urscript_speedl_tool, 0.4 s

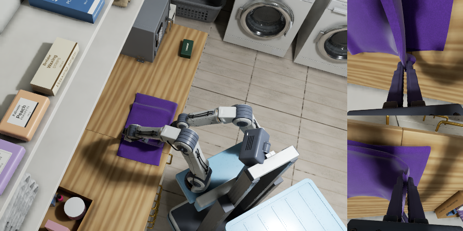R 78 1861 838, -44 90 -8, -20 -18 -96, 8. L -106 1861 875, -22 91 35, -31 28 -91, 5. Camera 2822, 7 88 47, 100 -8 0

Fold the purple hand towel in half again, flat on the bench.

speedl(in_tool([-0.032, -0.046, -0.082, 0.03, -0.04, -0.01]), a=5) # right
rq_move(243) # right
speedl(in_tool([-0.020, -0.079, -0.054, 0.01, -0.06, 0.03]), a=5) # left
rq_move(255) # left
